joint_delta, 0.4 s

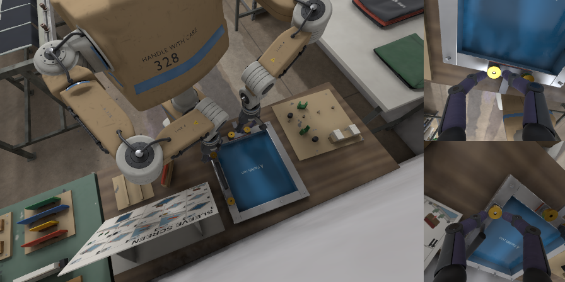R joints 79 7 -101 102 -80 -14 86, 297 -92 74, 1 0 -100, -16 99 0, 27, tips 0 -21 146, 0 22 147. L joints 85 4 -111 99 -70 -9 -92, 308 88 67, 0 0 -100, -13 -99 0, 28, tips 0 22 146, 0 -22 147. Torso joints 629. Base. Camera 541 -252 836, -35 23 -91, 67 74 -7

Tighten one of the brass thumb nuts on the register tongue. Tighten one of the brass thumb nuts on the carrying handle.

R485505492480515493479482t500506500i500494499 L484500491479515497479479t500493500i500505500
